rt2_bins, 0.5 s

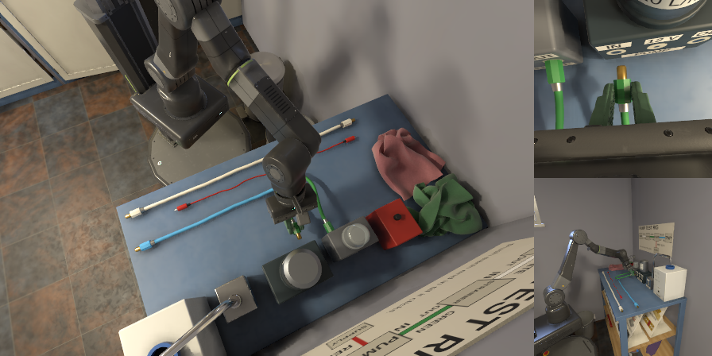R 688 -153 60, 37 -20 -91, -47 -88 0, 20. Base. Camera 727 -316 785, -23 28 -93, 77 64 0

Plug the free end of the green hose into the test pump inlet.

0 133 128 122 128 128 137 255 128 128 128
